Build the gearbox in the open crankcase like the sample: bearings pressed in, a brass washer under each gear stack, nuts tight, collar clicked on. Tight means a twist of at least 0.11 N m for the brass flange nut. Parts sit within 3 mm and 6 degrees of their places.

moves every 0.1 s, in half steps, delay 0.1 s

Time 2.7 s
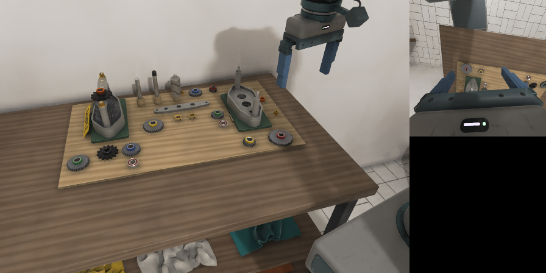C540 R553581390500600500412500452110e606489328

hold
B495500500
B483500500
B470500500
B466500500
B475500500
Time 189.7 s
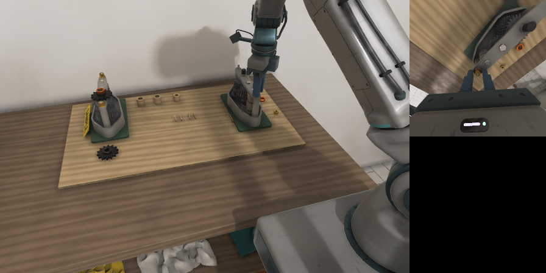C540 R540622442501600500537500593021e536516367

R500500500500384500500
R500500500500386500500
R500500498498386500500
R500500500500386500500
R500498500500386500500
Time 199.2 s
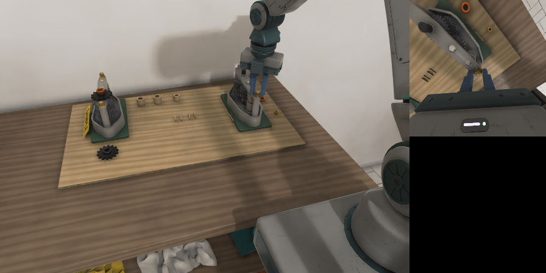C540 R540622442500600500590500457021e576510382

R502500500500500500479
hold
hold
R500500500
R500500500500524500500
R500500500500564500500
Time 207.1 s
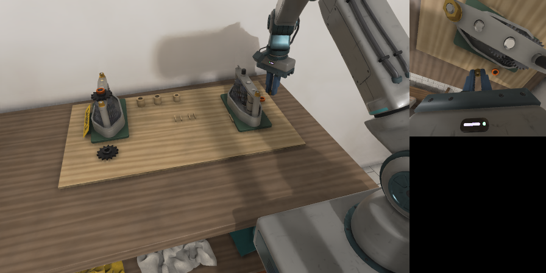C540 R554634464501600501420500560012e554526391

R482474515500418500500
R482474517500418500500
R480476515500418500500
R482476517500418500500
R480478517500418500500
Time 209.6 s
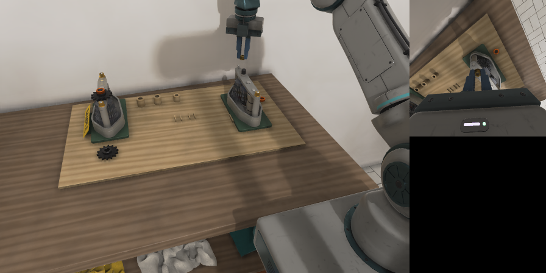C540 R531613484500600500599500486012e567541405

R491526507500466500500
hold
hold
hold
R500500500500498500500
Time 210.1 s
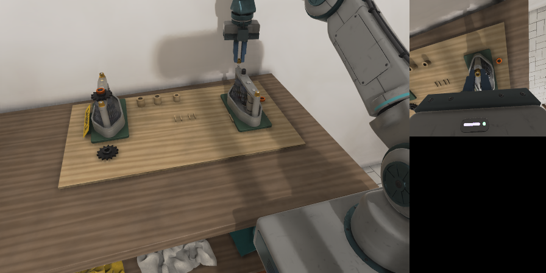C540 R529617485500600499600500506012e567544407

hold
R500502500
R500504500
R500510500
R500512500
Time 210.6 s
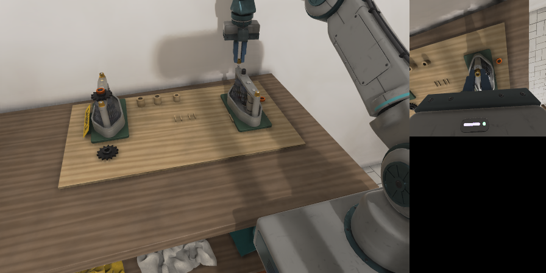C540 R529617485500600499600500507012e567544407

R500516500
R500516500
R502516500
R502512500
R500508500
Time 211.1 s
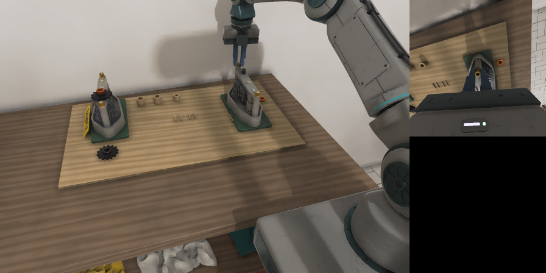C540 R529621485500600499600500507012e567545408

R500504500
hold
hold
R500504500500546500500
R500504500500592500500
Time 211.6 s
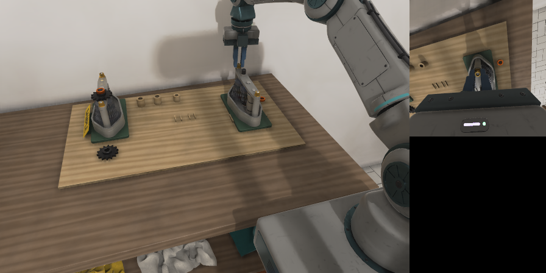C540 R529621485500600499600500505012e567545408

R500504500500616500500
R500504500500618500500
R500504500500620500500
R500504500500620500500
R500504500500620500500
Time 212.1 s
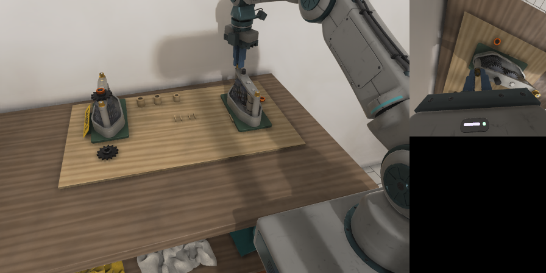C540 R529621485499600500550500413012e562544406

R500504500500620500500
R500504500500618500500
R500504500498618500500
R500504498498620500500
R500504498500620500500
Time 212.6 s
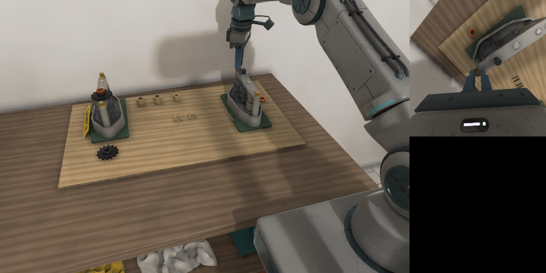C540 R529621485499600500460500408012e559544404

R500502498500618500500
R500502498498618500500
R500502498498620500500
R500502498500620500500
R500502498500618500500
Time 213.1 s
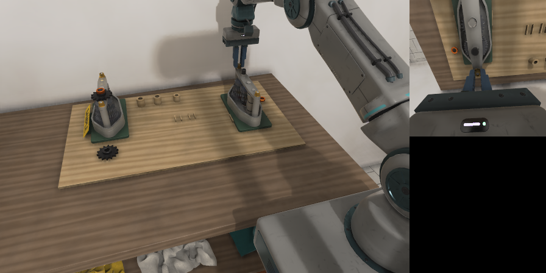C540 R529621485500600501400500498012e553544402

R500502498498618500500
R500502498498618500500
R500502498500618500500
R500502498500618500500
R500502498500618500500e475508493
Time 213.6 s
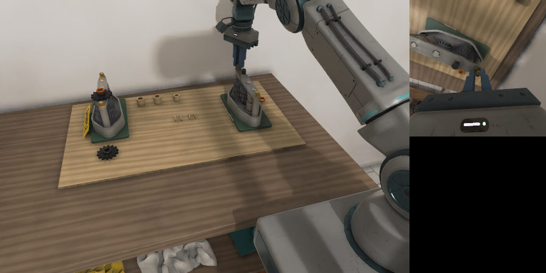C540 R529621486500600501447500585012e549545401

R500502498500618500500
R500502498500618500500
R500502498500618500500
R500502498500618500500
R500502498500618500500
